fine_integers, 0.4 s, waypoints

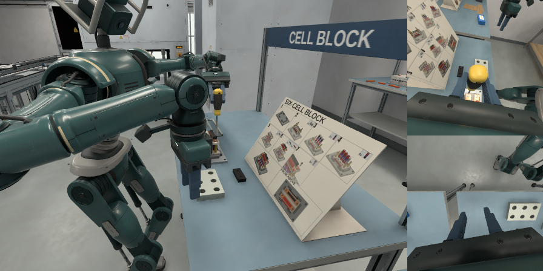R 364 -382 187, 0 0 -100, -47 88 0, 40. L 410 51 260, 13 -77 -62, -99 -17 0, 33. Base. Camera 425 -765 484, -8 91 -42, 100 8 -1
36351,-38203,18661,7581,-30482,22,3960,40983,5110,26010,18437,-15545,8923,3281,0,0,0

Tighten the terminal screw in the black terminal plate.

36352,-38206,18706,7563,-30472,40,3960,40734,5691,25410,18432,-15544,8925,0,-4,40,4
